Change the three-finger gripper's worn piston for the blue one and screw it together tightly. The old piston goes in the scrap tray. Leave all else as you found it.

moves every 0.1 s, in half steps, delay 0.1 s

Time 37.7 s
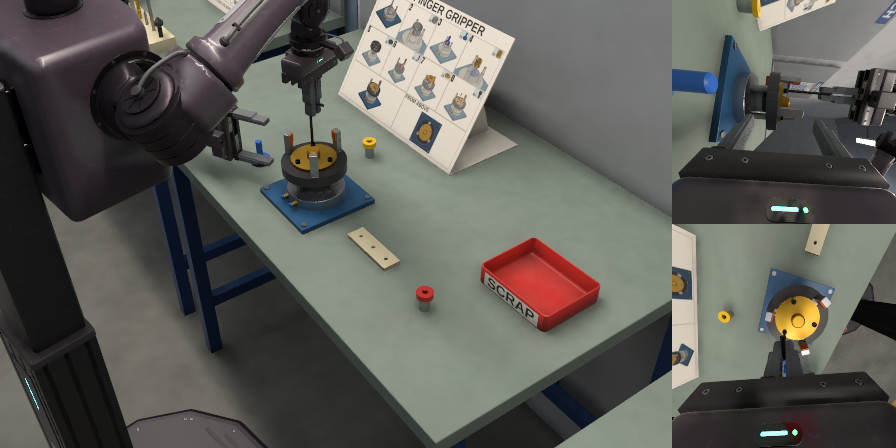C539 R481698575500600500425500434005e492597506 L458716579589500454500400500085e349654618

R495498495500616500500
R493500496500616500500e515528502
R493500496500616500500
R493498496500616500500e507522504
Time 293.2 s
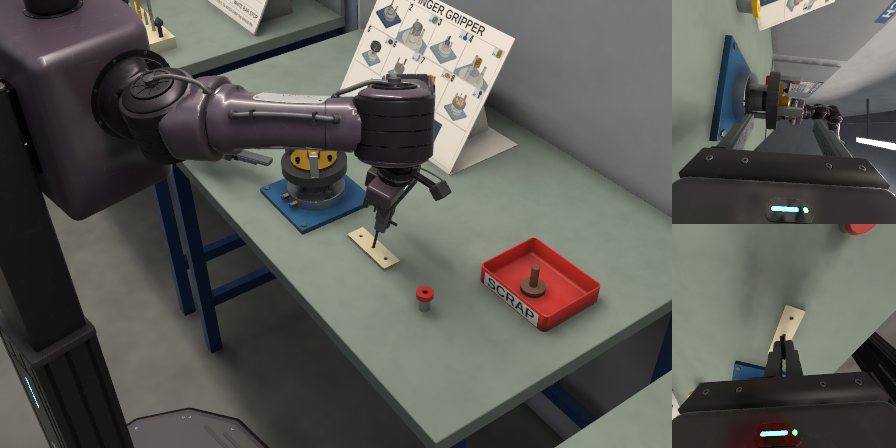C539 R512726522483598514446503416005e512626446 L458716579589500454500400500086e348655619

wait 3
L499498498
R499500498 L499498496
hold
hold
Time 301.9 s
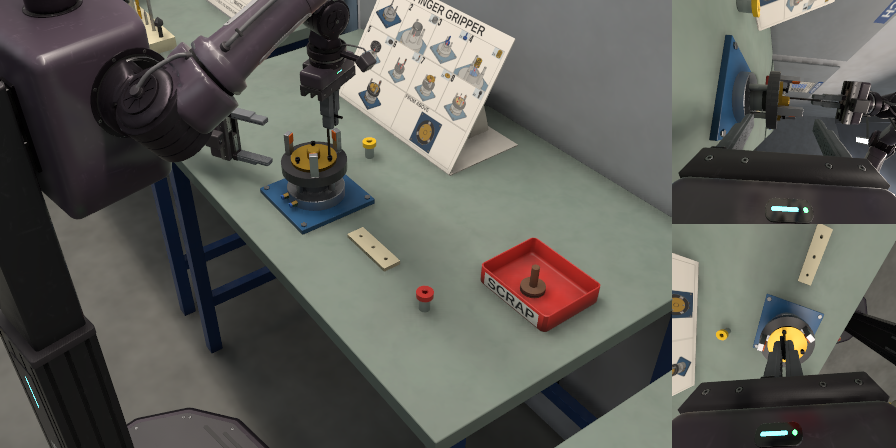C539 R490697563500600500465500406005e497592495 L458716579589500454500400500086e348655619

R500500500500432500500e496500507
R499502498
R499508496500496500500
R501508496
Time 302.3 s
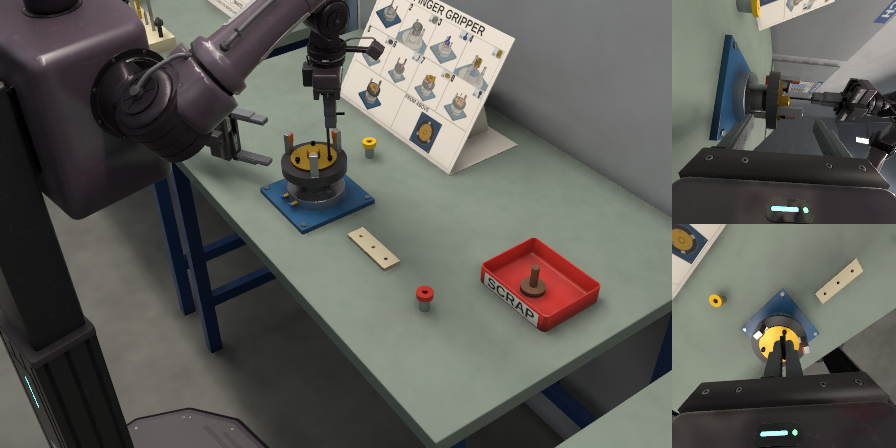C539 R490698563500600499495499400005e497593496 L458716579589500454500400500086e348655619

R501506496
hold
hold
hold
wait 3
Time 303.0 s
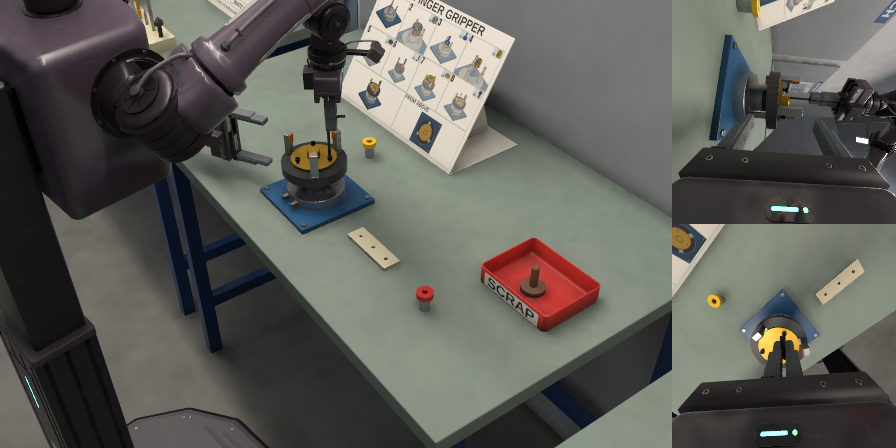C539 R490699563500600500495500400005e497593496 L458716579589500454500400500086e348655619

hold
R498498494500548500500
R497498490500598500500
R497498490501614502500
R495498491501616502500
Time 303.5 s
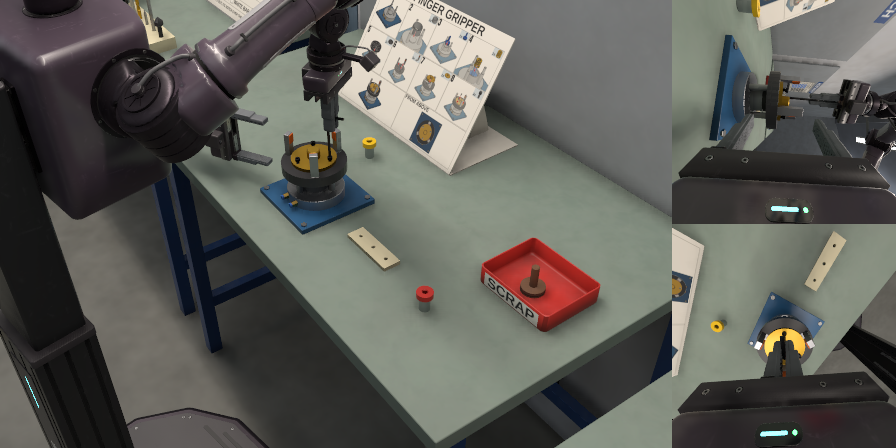C539 R490699562500600500441500419005e501597494 L458716579589500454500400500086e348655619

R493498491500616500500
R494498493500616500500e512522499
R493498496500616500500
R493498496500616500500
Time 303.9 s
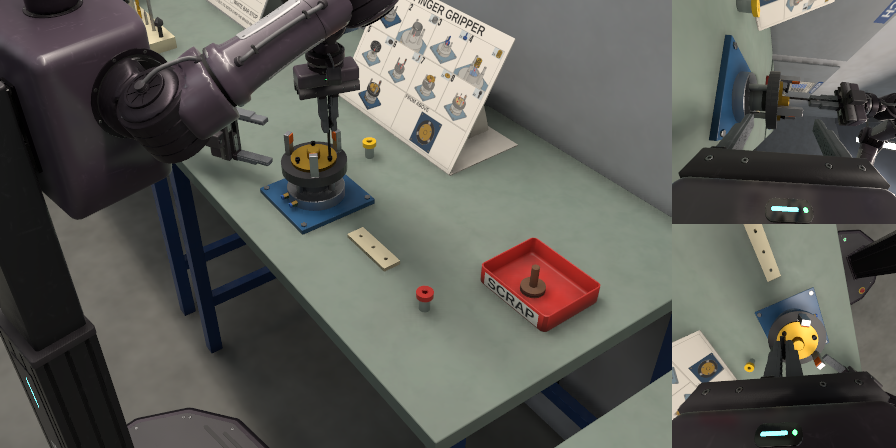C539 R489699561500600500400500495005e504603493 L458716579589500454500400500086e348655619

R493498498500616500500e509522502
R494498500501616502500e500506506
R494498502500616500500
R494498502500616500500e496500509
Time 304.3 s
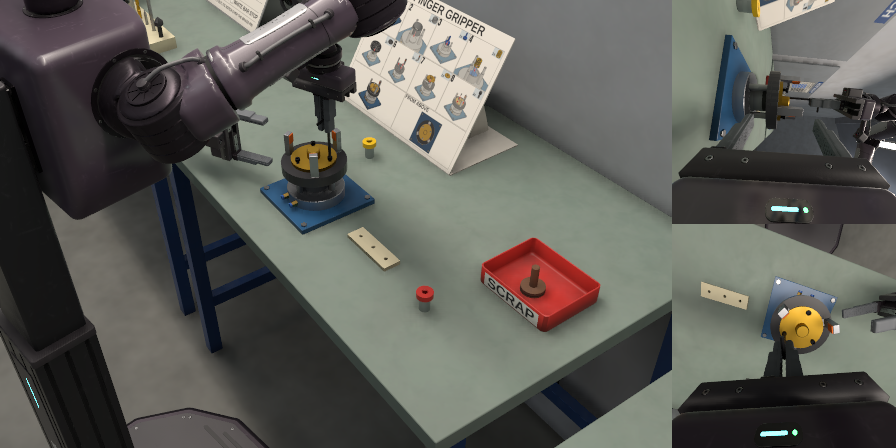C539 R488699562500600500433500574005e505606493 L458716579589500454500400500086e348655619

R497500503500616500500
R499500502500616500500e495498510
R501500502500618500500e495498510
R501498502500616500500e495498510
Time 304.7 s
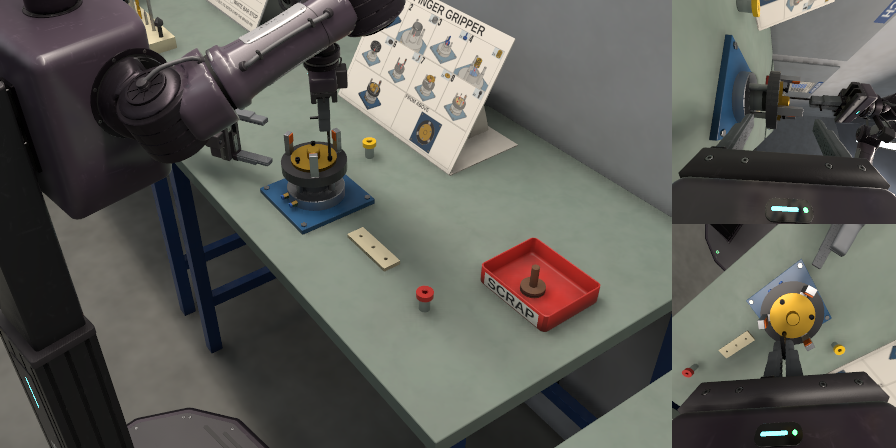C539 R487699563499600500515500599005e504605494 L458716579589500454500400500086e348655619

R502498501499616498500e496502509
R504498501499616498500e496502509
R504498501500618500500e498504507
R506498498500618500500e498502507
